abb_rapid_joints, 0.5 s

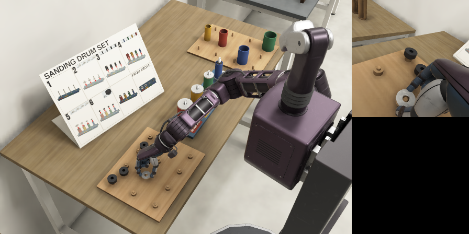R joints 58 11 -93 99 32 -51 72, 395 187 18, -19 32 -93, 82 57 2, 15, tips 13 20 105, 12 58 105, 5 37 55, -8 34 50, -18 34 45. Torso joints 730. Base. Camera -157 657 1107, 44 -50 -74, -75 -66 0
MoveAbsJ [57.8,11.1,-92.5,99.3,31.5,-50.5,71.9], vmax, fine, tool0;
g_MoveTo 14.7;
Set_thumb [12.7,19.8,104.6];
Set_index [12.3,57.8,105.4];
Set_middle [5.2,36.5,55.4];
Set_ring [-8.1,33.8,50.1];
Set_little [-17.8,33.5,45.1];
Set_torso [730.2];
Set_base [0.0,0.0,0.0];

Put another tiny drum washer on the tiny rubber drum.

MoveAbsJ [62.5,11.8,-90.3,104.9,36.0,-55.6,72.9], vmax, fine, tool0;
g_MoveTo 0.0;
Set_thumb [12.7,30.8,101.6];
Set_index [14.0,47.3,103.3];
Set_middle [5.2,37.5,52.9];
Set_ring [-8.1,34.8,47.7];
Set_little [-17.8,34.5,42.7];
Set_torso [731.1];
